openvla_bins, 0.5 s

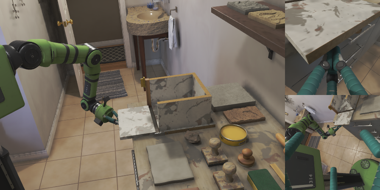R -357 29 569, 55 -11 83, 77 46 -44, 102. L -92 139 1229, 79 42 -44, -48 -1 -88, 2. Camera 1594, -8 -86 -50

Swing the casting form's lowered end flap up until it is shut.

128 128 128 128 128 128 255 129 86 101 127 105 117 0
